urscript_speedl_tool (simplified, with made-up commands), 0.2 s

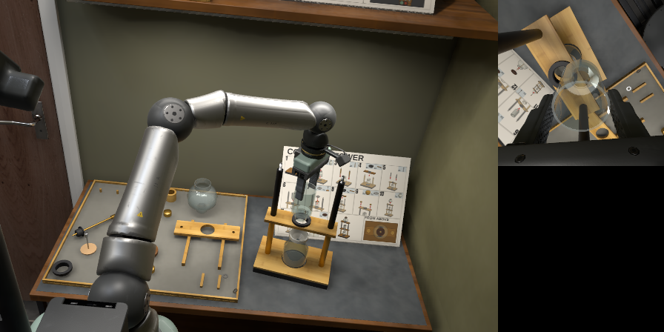R 221 798 1012, 0 100 0, -61 0 -79, 57. Base. Camera 1910, 5 59 81, 100 -8 0

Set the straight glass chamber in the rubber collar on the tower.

speedl(in_tool([-0.035, -0.111, 0.024, 0.00, 0.00, 0.00]), a=5)
rq_move(147)
set_base([0.000, 0.000, 0.00])
